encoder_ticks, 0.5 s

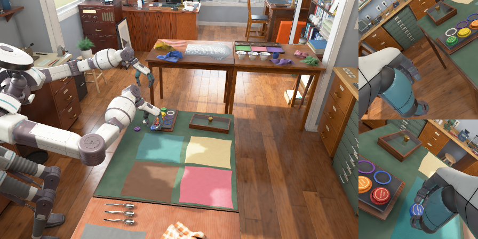R joints 111 26 -76 96 43 -96 82, 836 -12 880, -1 0 -100, 95 -32 -1, 30, tips 21 33 153, 30 84 154, 6 83 154. L joints 91 63 -41 90 75 -71 -1, 821 470 924, 0 1 -100, -95 33 1, 54, tips 22 -21 154, 30 -95 155, 6 -96 154. Torso joints 325. Base. Camera 741 -1430 1849, 15 82 -55, 98 -18 0
3310,2340,1186,3143,2532,953,2979,30,21,33,153,30,84,154,6,83,154,3081,2763,1579,3071,2900,1238,2038,54,22,-21,154,30,-95,155,6,-96,154,325,0,0,2048

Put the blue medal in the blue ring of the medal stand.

3340,2197,1173,2921,2516,1018,2932,15,23,44,151,30,77,153,6,80,153,3080,2763,1579,3072,2900,1239,2039,55,22,-21,154,30,-95,155,6,-95,154,325,0,0,2048
